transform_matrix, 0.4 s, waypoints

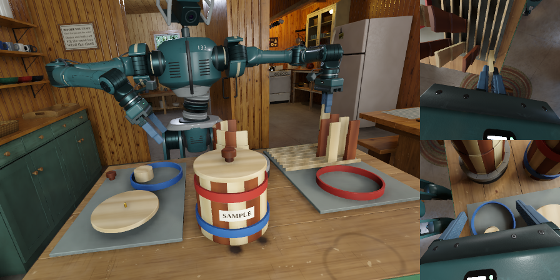R 441 -118 171, 0 55 -84, 100 1 0, 110. L 322 515 166, 1 0 -100, -100 -1 -1, 8. Base. Camera 1155 -17 372, -95 7 -32, 10 99 -8
right matrix: -0.004 1.000 -0.005 0.441 0.838 0.006 0.546 -0.118 0.546 -0.002 -0.838 0.171; gripper: 0.110
left matrix: 0.015 -1.000 0.006 0.322 -1.000 -0.015 0.001 0.515 -0.001 -0.006 -1.000 0.166; gripper: 0.008
base: 0.000 0.000 0.000

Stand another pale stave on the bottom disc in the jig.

left matrix: -0.058 -0.998 0.009 0.323 -0.998 0.058 0.001 0.462 -0.002 -0.009 -1.000 0.200; gripper: 0.000
